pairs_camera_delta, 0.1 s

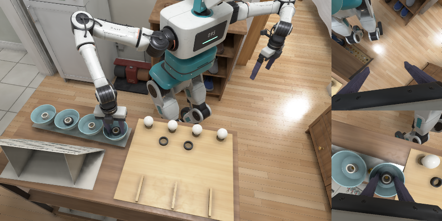R -238 96 1004, -3 61 79, 100 8 -2, 54. L 522 -212 1154, -3 61 79, 79 -47 39, 128. Base. Camera 935, 3 -61 -79

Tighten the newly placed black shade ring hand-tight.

R: position x=+0 y=+1 z=+0 rotation rx=+0.4 ry=-0.7 rz=-0.9 grip=-36 | L: position x=+0 y=+0 z=+0 | base forward=+0 left=+0 turn_left=+0.0
